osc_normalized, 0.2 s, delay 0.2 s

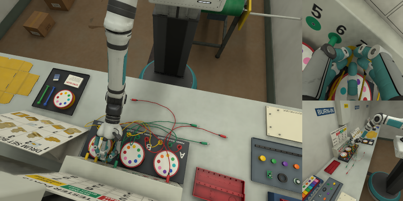R 825 -113 139, 90 1 -43, -11 -96 -25, 18, tips 0 -16 147, 15 -5 147, 10 13 146, -11 14 147, -18 -5 147. Base. Camera 808 116 819, -37 -15 -92, -24 97 -6

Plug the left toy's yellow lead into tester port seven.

[0.002, 0.001, 0.013, 0.000, 0.000, 0.000, 0.97, 0.000, 0.000, 0.000, 0.000, 0.000, 0.000, 0.000, 0.000, 0.000, 0.002, -0.007, 0.000, 0.000, 0.000, 0.000, 0.000, 0.000, 0.000]
